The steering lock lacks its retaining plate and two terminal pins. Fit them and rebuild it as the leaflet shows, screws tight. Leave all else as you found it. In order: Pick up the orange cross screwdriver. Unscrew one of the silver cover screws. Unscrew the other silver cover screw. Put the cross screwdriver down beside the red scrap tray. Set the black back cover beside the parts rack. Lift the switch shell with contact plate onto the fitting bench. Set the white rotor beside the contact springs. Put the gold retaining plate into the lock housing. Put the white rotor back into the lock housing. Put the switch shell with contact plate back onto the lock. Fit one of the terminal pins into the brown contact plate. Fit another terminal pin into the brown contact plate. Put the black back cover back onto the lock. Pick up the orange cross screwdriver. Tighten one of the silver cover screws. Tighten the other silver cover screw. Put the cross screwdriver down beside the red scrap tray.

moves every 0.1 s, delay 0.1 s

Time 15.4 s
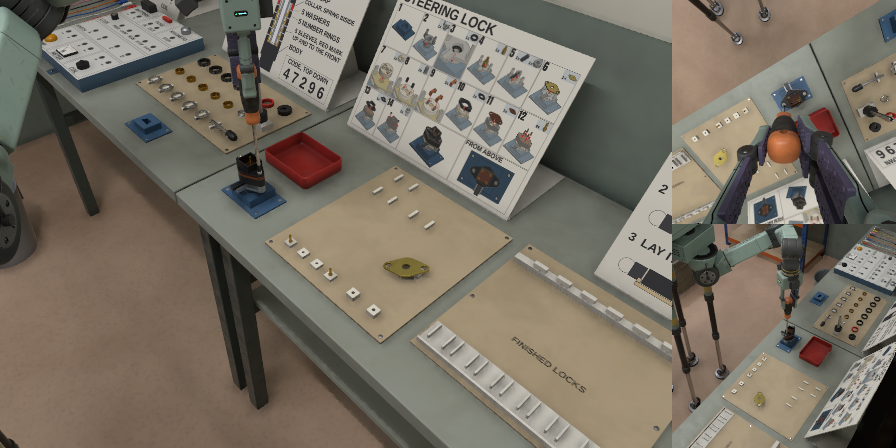C543 R469608449500600500477500597031e386582461

R501502500500444501500e491476487
R501502500500442500500e492478488
R501501500500442500500e496489494
R501501500500442500500e500497499
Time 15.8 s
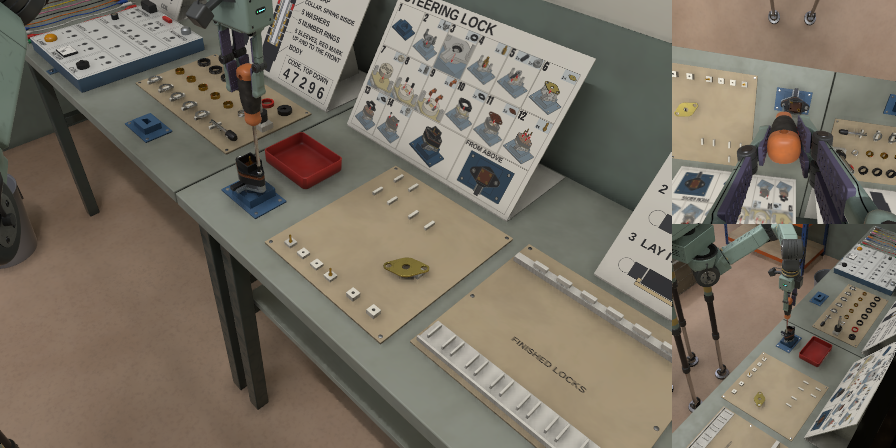C543 R469608449500600500417500556031e383574456

R501501500500441500500e500498499
R500501500500441500500e500500500
R500501501500442500500e501504502
R501501501500443500500e502502501
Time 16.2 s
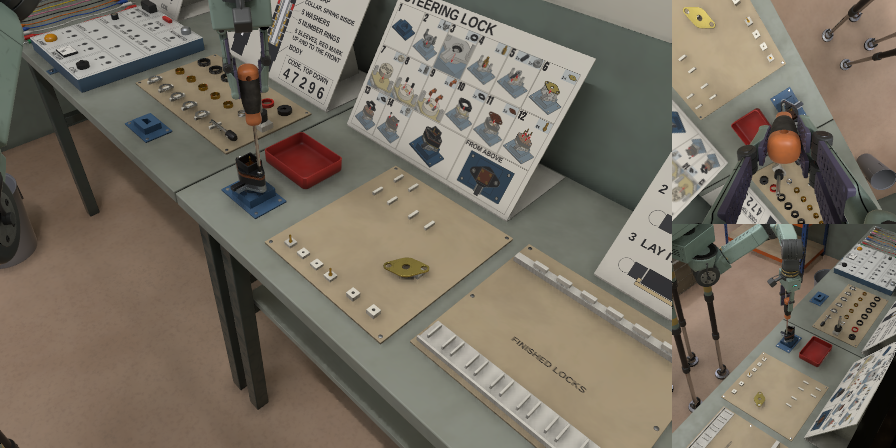C543 R469608449500600500404500473031e383572456

R501501501500443501500e501500500
R500501500500443501500e501499500
R499501500500442500500e499498499
R499501500500442500500e500500500
